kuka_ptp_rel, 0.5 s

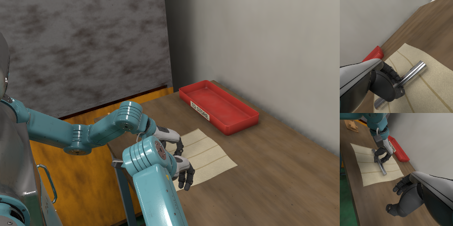R joints 64 36 -51 132 49 -95 45, 440 -98 972, 0 0 -100, 87 49 0, 39, tips 15 20 124, 21 73 125, 4 74 125. L joints 46 17 -41 115 13 -103 46, 514 102 898, 0 0 -100, -100 0 0, 20, tips 15 -28 124, 21 -63 125, 4 -63 125. Torso joints 269. Base. Camera 224 -611 1547, 33 78 -52, 89 -44 -9

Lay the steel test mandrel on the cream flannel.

R: PTP_REL {A1 0.00, A2 -0.01, A3 0.00, A4 -0.06, A5 0.00, A6 0.03, A7 -0.04}
R: GRIP(39.1)
L: PTP_REL {A1 0.01, A2 -0.01, A3 0.00, A4 -0.06, A5 0.01, A6 0.03, A7 -0.01}
L: GRIP(26.4)
L: SET_thumb({thumb_x -2.0, thumb_y 20.0, thumb_z 5.4})
L: SET_index({index_x 0.3, index_y -16.6, index_z 4.2})
L: SET_middle({middle_x -0.2, middle_y -11.2, middle_z 2.2})
